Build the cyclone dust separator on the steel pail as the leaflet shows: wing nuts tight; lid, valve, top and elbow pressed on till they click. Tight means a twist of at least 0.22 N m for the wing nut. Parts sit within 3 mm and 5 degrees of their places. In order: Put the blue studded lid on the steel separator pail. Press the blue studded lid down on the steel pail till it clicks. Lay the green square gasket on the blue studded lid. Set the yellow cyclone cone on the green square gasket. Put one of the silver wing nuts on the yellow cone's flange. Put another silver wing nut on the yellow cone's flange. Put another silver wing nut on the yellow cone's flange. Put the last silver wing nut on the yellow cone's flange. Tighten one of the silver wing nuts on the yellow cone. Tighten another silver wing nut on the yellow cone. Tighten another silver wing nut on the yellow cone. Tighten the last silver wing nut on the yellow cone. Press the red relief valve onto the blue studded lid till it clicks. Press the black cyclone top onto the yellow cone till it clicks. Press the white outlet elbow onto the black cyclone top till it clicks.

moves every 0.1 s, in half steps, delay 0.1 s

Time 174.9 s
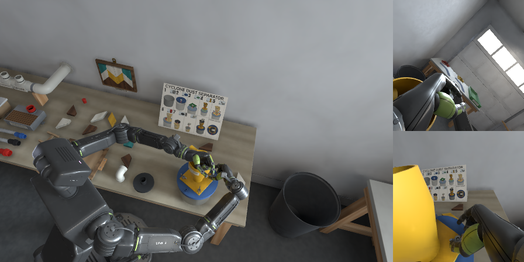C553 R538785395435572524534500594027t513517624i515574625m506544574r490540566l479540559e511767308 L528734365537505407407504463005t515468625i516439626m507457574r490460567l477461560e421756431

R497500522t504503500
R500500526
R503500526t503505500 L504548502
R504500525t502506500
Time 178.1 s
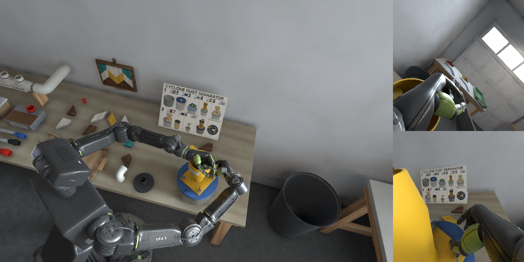C553 R539785400435572524534500594025t516518625i515574625m506544574r490540566l479540559e511765315 L529736367540510409408502460005t515468625i516439626m507457574r490460566l475462560e421754431

R515502509t499502500
R518502506 L494540489l500500501
R519502505t497506499
R518502501t496507499
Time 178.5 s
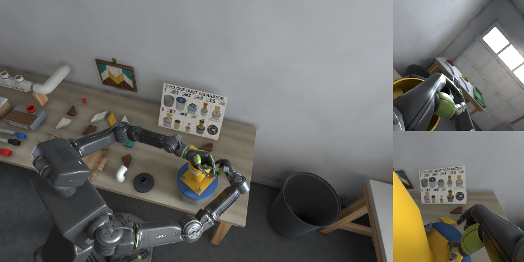C553 R541784402435572524534500594030t518514625i515574625m506544574r490540566l479540559e511763318 L529736367540509409408500460005t515468625i516439626m507457574r490459566l475462561e421754431

R518504496t495508499
R517504492t494506499 Lr501500501l501500500
R515504490
R514504486t494501499
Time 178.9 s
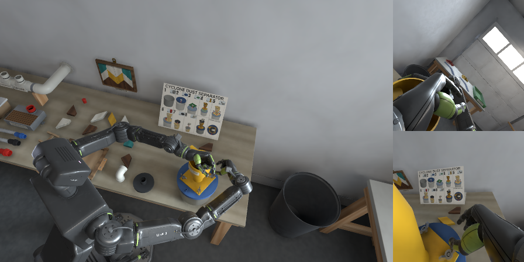C553 R544784401435572524535500594021t517523624i515574625m506544574r490540566l479540559e511761321 L529736367540509409408500460005t515468625i516439626m507457574r490459566l476462561e421754431

R512504483t495498500
R507502477t496495501
R505500473t498493501 Ll499500500
R500500474t500491501
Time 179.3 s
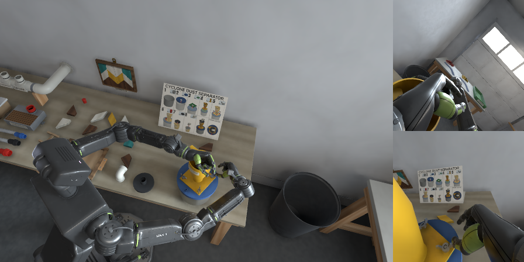C553 R546784397435572524535500594018t512526623i515574625m506544574r490540566l479540559e511760319 L529736367540509409408501460005t515468625i516439626m507457574r490460566l476462560e421754431

R497502480t501492501 Ll500500499
R493500488t501492501
R488500494t502493501
R486500496t502494501
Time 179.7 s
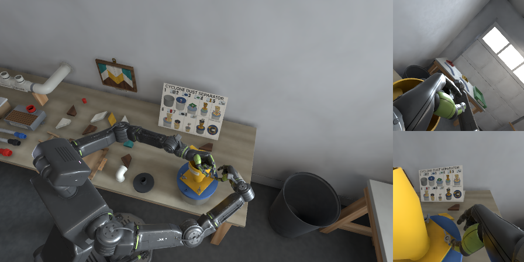C553 R545785393435572524535500594023t512521624i515574625m506544574r490540566l479540559e512763313 L529736367540510409408501460005t515468625i516439626m507457574r490460566l476462560e421754431

R485500497t503494501e500508474
R483500501t504495500 Lr500501500
R481502505t503499500
R482502509t503500500 Ll499500500
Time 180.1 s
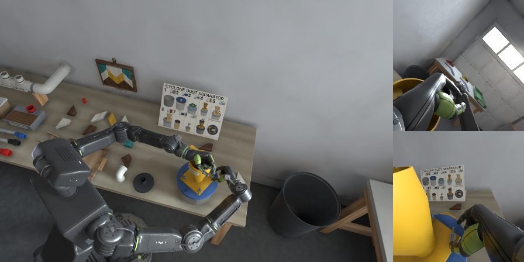C553 R541784392435572524534500594028t513516624i515574625m506544574r490540566l479540559e512765309 L529736367540510409408501460005t515468625i516439626m507457574r490460566l476462560e421754431

R484502512t503501500 Lr500499500
R487502516t503502500
R491502517 Ll500499501
R495502519t503502500
